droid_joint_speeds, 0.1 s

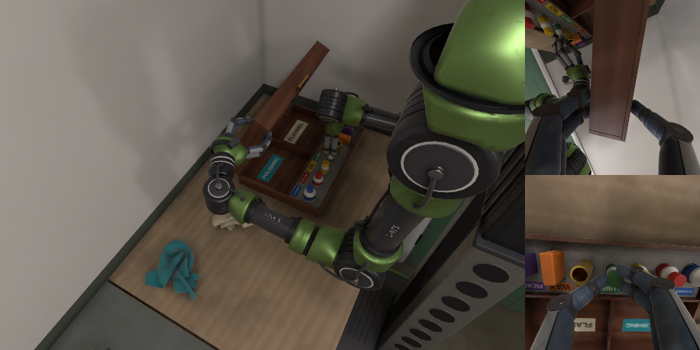R joints -18 -16 118 -37 -107 -93, 335 -194 90, -8 5 -100, -17 98 6, 10, tips 0 -14 145, 12 13 147, -12 13 146. L joints 2 -1 98 -85 63 -20, 492 4 283, -14 -98 -15, 90 -19 40, 43, tips 0 31 146, 12 -30 146, -12 -29 147. Torso joints 736. Base. Camera 114 593 983, 33 -52 -79, -87 -49 -3

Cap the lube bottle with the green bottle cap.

[0.00, -0.01, 0.02, 0.00, -0.01, 0.00, 1.00, 0.000, -0.017, 0.008, 0.000, 0.015, 0.004, 0.000, 0.010, 0.004, 0.00, 0.00, 0.00, 0.00, 0.00, 0.00, 0.77, 0.000, 0.000, 0.000, 0.000, 0.000, 0.000, 0.000, 0.000, 0.000, 0.001, 0.000, 0.000, 0.00]
